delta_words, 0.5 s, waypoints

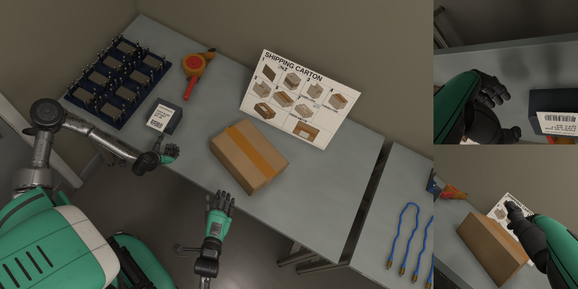R 89 1145 276, 16 79 60, 19 -62 77, 0, tips 55 104 75, 21 110 122, 4 111 124, -13 109 121, -32 103 103. L -110 1206 560, 19 24 95, -36 -89 29, 44, tips 15 -17 124, 21 -76 125, 4 -77 126, -12 -78 122, -28 -80 109. Base. Camera 2122, 7 91 42, 100 -8 0

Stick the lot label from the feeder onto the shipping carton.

R right 0 open 1t501500500i500500500m500500500r500500500l499501499 L left 40 down 12 away 16 tipaway 11 ccw 2 tipleft 15 open 1t500501500i500499500m500500500r500500500
